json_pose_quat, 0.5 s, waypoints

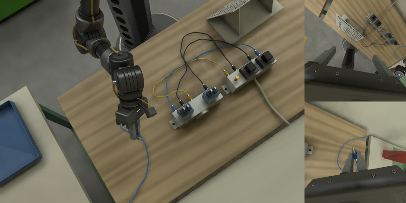R 358 -643 217, 30 -57 -77, -9 -82 57, 12. L 457 1 571, 0 0 -100, 0 -100 0, 110. Base. Camera 535 -691 1111, -19 18 -96, 87 48 -8
{"right": {"position": [0.358, -0.643, 0.217], "rotation": [0.303, 0.940, 0.002, 0.158], "gripper": 0.012}, "left": {"position": [0.457, 0.001, 0.571], "rotation": [0.000, -1.000, 0.000, 0.001], "gripper": 0.110}, "base": [0.000, 0.000, 0.000]}

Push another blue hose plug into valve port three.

{"right": {"position": [0.308, -0.591, 0.177], "rotation": [0.289, 0.946, -0.001, 0.149], "gripper": 0.000}}
